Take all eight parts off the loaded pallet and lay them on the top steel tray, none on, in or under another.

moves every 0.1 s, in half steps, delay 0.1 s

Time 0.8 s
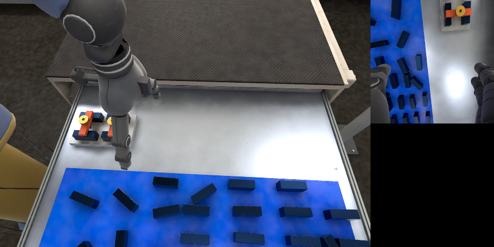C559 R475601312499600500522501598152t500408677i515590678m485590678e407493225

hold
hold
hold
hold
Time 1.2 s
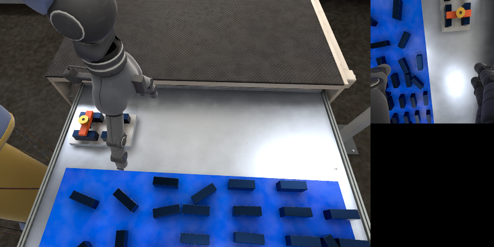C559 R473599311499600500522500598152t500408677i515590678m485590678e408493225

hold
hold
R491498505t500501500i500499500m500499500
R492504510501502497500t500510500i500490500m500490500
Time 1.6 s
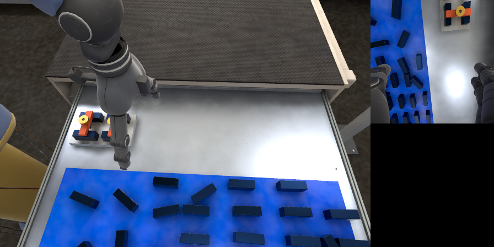C559 R474600311499600500522500598152t500408677i515590678m485590678e408493225

R489508513t500512500i500488500m500488500
R486508513500502500500t500511499i500489499m500489499
R484508516t500508499i500490499m500490499
R482508517t500506500i500489500m500489500
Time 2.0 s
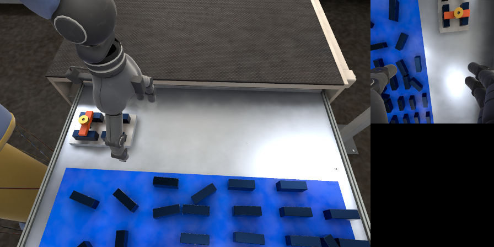C559 R472602313500600500524500597132t500422677i515576678m485576678e409494224

R481510518500502500500t500506500i500488500m500488500
R479514519t500506500i500488500m500488500
R475516521500502500500t500507500i500488500m500488500
R475516524500502500500t500508500i500488500m500488500
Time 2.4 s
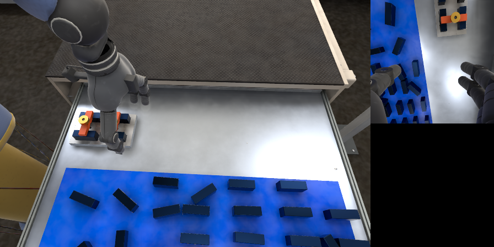C559 R468604316500600500525500597112t500429677i515563678m485563678e410495225

R475516524500502500500t500509500i500488500m500488500
R475516524500502500500t500509500i500488500m500488500e507506508
R473516525500502500500t500509500i500488500m500488500
R472516523t500510500i500488500m500488500
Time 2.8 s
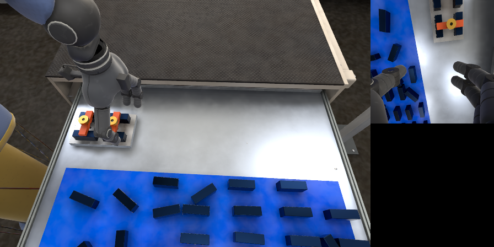C559 R463609322500600500526500596085t500440677i515547678m485547678e412497227

R473516525500502500500t500510500i500488500m500488500
R473516525t500511500i500490500m500490500
R473518525500502500500t500512500i500495500m500495500
R475518524t500512500i500497500m500497500
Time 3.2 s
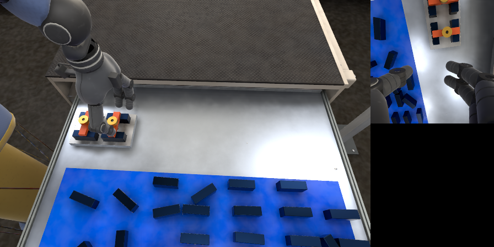C559 R458612326500600500527500596061t500451677i515535678m485535678e414498229

R475518524501502502500t500512500
R472518523t500506499i500493499m500493499
R474520522500502500500t500503500i500499500m500499500e512510512
R475520524t500507498i500495499m500495499e511508515
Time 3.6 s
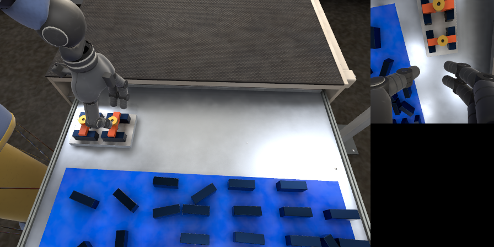C559 R452617331500600500529500596042t500465676i515530678m485530678e416501231

R475522524500502500500t500502500i500502500m500502500e513514514
R477522520
R477522520500502500500
R477524520
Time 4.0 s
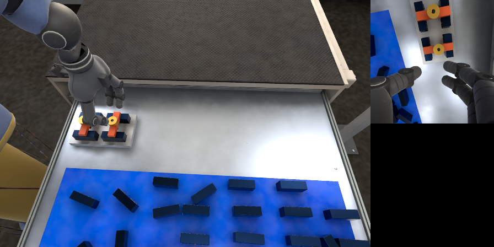C559 R447622335500600500530500595039t500468676i515530678m485530678e419503234

R477526520500502500500
R479526519
R482524517
R487524514500502500500
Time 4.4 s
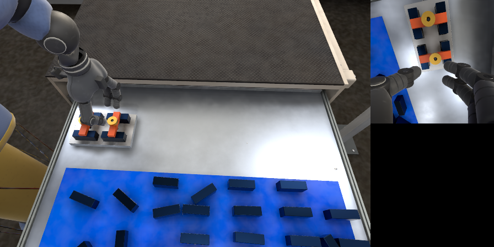C559 R442629339500600500532500595041t500467676i515531678m485531678e422506238

R488524512e511514507
R489522509500502500500e509512504
R492518507500502500500e510514501
R496516505500502500500e511516498
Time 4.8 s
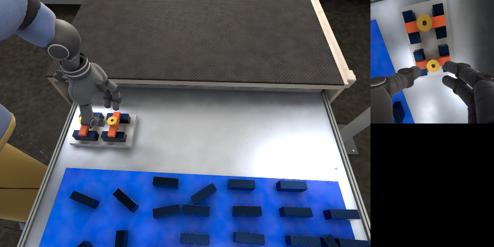C559 R440634341500600500533500594041t500467676i515531678m485531678e424509240

R498514504500502500500e509514499
R497512502500502500500e506510499
hold
R499500503
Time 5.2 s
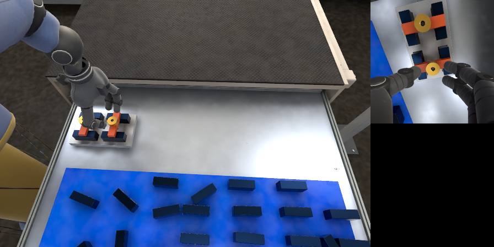C559 R440637341500600500534500594041t500467676i515531678m485531678e425511241

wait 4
R498498504
R496496505
hold
hold
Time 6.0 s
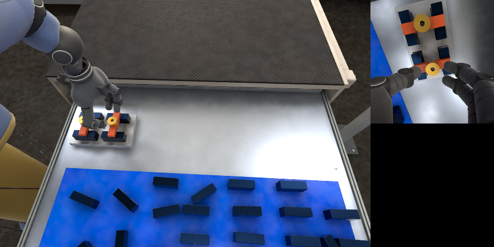C559 R440637342500600500534500594041t500467676i515531678m485531678e425511241

hold
R503510501t500501500i500499500m500499500
R506522499500502500500t500508498i500494499m500494499
R504530500500512500500t500502500i500499500m500499500
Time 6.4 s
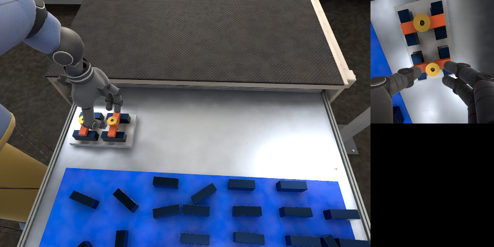C559 R440639341500600500534500594040t500468676i515530678m485530678e426512241

R501532502500522500500t500509498i500493499m500493499
R498526504500516500500t500497501i500501501m500501501
R498518504t500497501
Rt500495502
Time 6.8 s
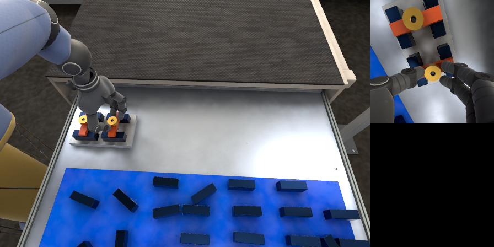C559 R441645341500600500544500590031t500473675i515526677m485527678e429518241

Ri500503501
Rt500496502i500504501m500501500
Rt500495502i500504501
Rt500498501i500502501m500499500
R498500501t500502500i500498500m500497499
R498494501t500507498i500494499m500493498
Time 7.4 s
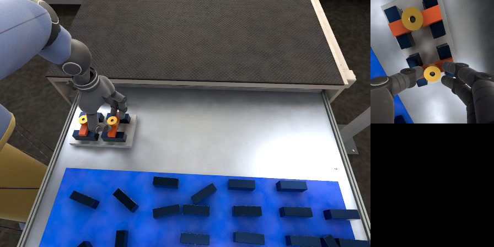C559 R441645341500600500544500590034t500472676i515528678m485529678e429518241

Rt500517494i500486496m500486496
Rt500526489i500479493m500480493
R498496504t500526488i500482493m500482493
R498496504500494500500t500527488i500481493m500481493e497494499
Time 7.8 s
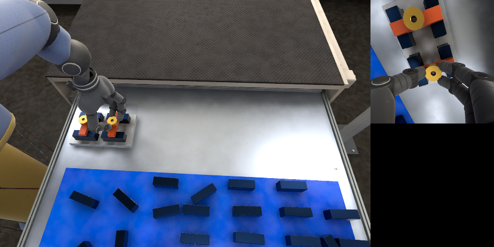C559 R441645341500600500544500590021t500478675i515520676m485521676e429518241

R499494505499460498500e492484507
R499494505499422498500e489476509
R499496505500406500500
R498494504500402500500e485472511
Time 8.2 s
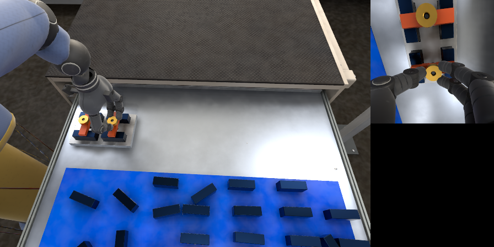C559 R441645341500600500516500599020t500478675i515520676m485520676e427515242

R496494505500400500500
R496496505499402498500e483470515
R496496505499402498500
R493494504499402498500e483472515
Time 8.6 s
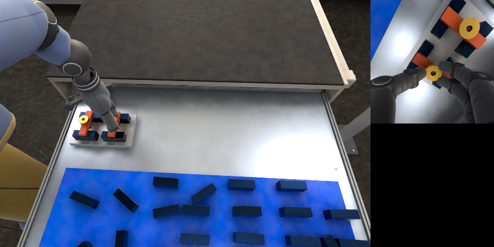C559 R441644341500600500454500589020t500478675i515520676m485520676e424508245

R495494503500400500500e483470515
R495496503500402500500
R494496501499402498500e482472517
R494494501499402498500
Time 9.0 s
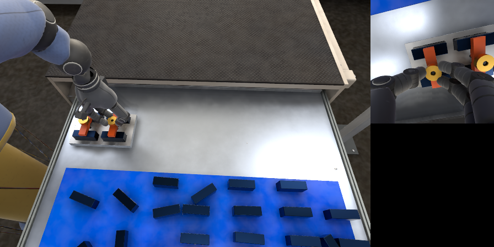C559 R441644341500600500406500534020t500478675i515520676m485520676e421502248

R494494501497402499500e480472521
R494496501498402501500
R494494501500402500500e479472519
R495494499500400500500
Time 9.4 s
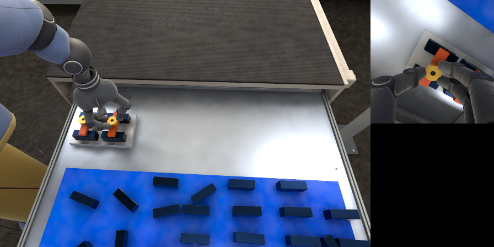C559 R441644342500600500407500462020t500478675i515519676m485519676e416496253

R495496499499402498500e478472522
R495496499499404498500
R496494498500402500500e476474523
R496494498500400500500
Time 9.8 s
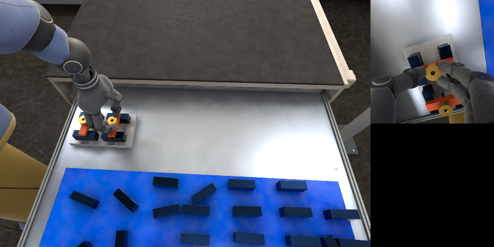C559 R441644342500600500457500410019t500478675i515520676m485519676e411490258

R497494499499400498500
R499494498499402498500e477476528
R499494498500402500500
R499494498500402500500e475476529
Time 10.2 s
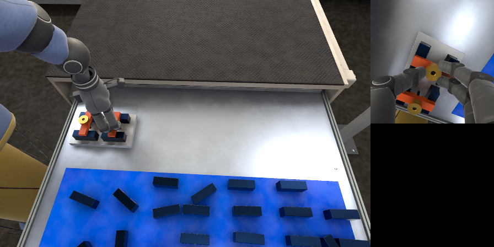C559 R441644342500600500538500408019t500478675i515520676m485519676e406484265

R499494498499402498500
R500494500499402498500t500521491i500486495m500487495
R500494500500402500500t500507498i500495499m500495499e474482531
R500494500500410500500t500499500i500501500m500501500
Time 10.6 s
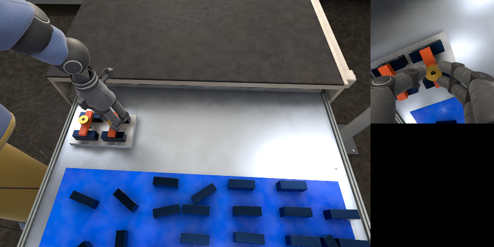C559 R441644341500600500591500458020t500478675i515520676m485520676e400479271

R501496502500444500500t500498500i500502500m500502500e493494511
R499496503500480500500t500497500i500503500m500503500e508506490
Rt500497500i500504500m500503500
hold
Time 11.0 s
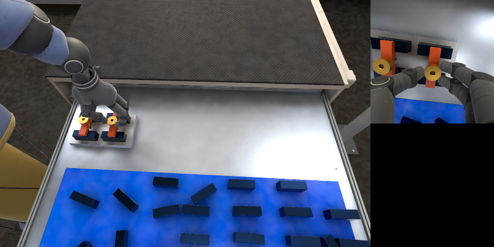C559 R441644341500600500600500500026t500474676i515522677m485522677e398477274

hold
Rt500499500i500503500m500503500
R498498501500506500500t500498501i500503501m500504501
R498498501500542500500i500503501m500504501
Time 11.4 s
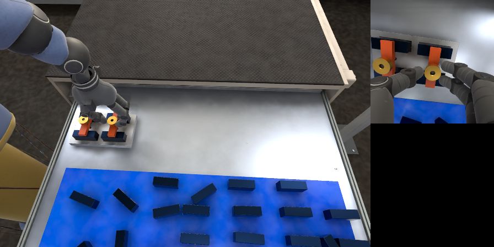C559 R441644341500600500600500500031t500472676i515526677m485525677e398477274

R498500501500578500500t500498500
R498500501500594500500
R500498500500598500500t500499500i500501500e528524469
R498498501500600500500i500501500m500501500
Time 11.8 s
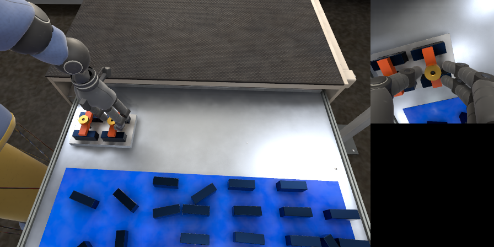C559 R441644341500600500592500461036t500470677i515528678m485528678e402481268

R498498504500598500500
R498498504500596500500e527526475
R498498501500598500500
R499498503500598500500e524528474
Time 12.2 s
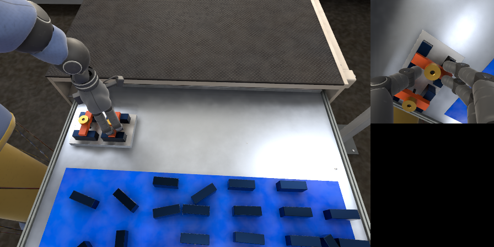C559 R441644341500600500541500409038t500469677i515529678m485529678e408486262

R498500501500598500500
R498500504500598500500e524528477
R498498501500596500500
R498498501500596500500e523530480
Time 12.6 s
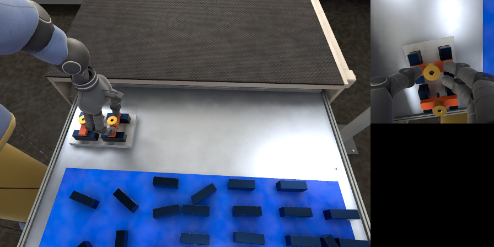C559 R441644341500600500459500409038t500469677i515529678m485529678e413492256

R497500502501598502500
R498498504500598500500e524530481
R499498503500598500500
R498498504500598500500e520530483
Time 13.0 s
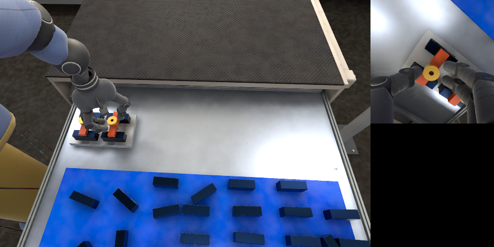C559 R441644341500600500408500460038t500469677i515529678m485529678e418498250

R497500502501598502500
R499498503500596500500e518530487
R499500503498598501500
R498498504500598500500e518530487
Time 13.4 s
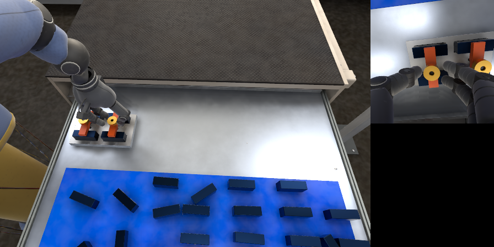C559 R441644341500600501403500524038t500469677i515529678m485529678e422504246

R498500501500598500500
R498498501501598502500e517530485
R497500502501598502500
R499498503500598500500t500503500i500498500m500498500e515530489
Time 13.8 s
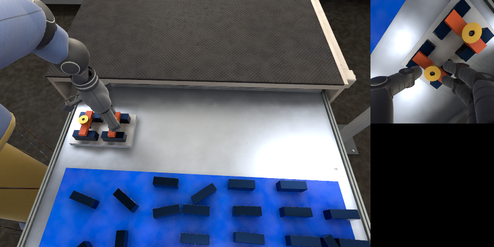C559 R441644341500600500445500584038t500469677i515529678m485529678e426511243

R499500503500596500500t500510500i500490500m500490500
R498498504500596500500t500504499i500497500m500498500e515530489
R498498501500598500500t500503500i500497500m500498500
R498498504500598500500t500499500i500496500m500496500e514530492
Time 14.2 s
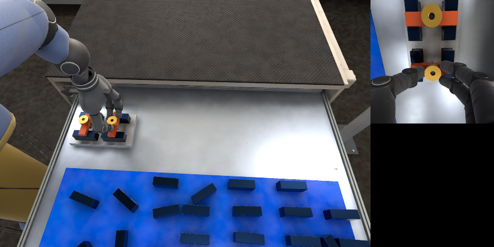C559 R441644341500600500525500597027t500475677i515523678m485524678e429517241

R499498503500572500500i500495500m500496500
R499500503500532500500m500496500
R498498504500482500500t500506498i500497499m500498499
R499498503500434500500t500513496i500492497m500493498e492480507
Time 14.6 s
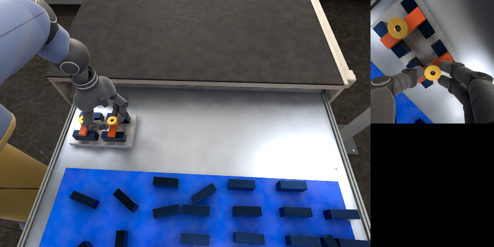C559 R441644341500600500570500572025t500474677i515521678m485521678e431522239

R498498501500408500500t500519493i500488495m500489496
R498498504499402498500t500519493i500487495m500488496
R498496504499402498500m500488495e486474513
R498496504498402501500t500519493i500486495m500487495
